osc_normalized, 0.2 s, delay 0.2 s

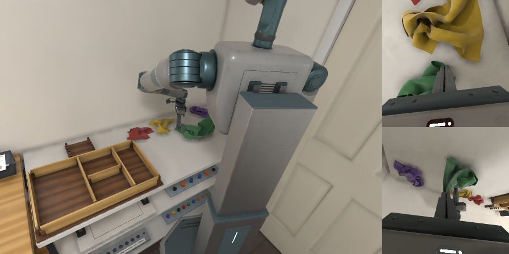R 550 -125 180, 47 55 -69, -76 65 0, 2. L 641 117 4, 0 -1 -100, 100 0 0, 2. Base. Camera -587 392 855, 79 -24 -56, -21 -97 12

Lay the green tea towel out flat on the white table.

[-0.128, -0.060, -0.118, -0.123, 0.111, 0.000, 1.00, -0.015, 0.011, 0.026, 0.000, 0.000, 0.000, 1.00, 0.000, 0.000, 0.000]
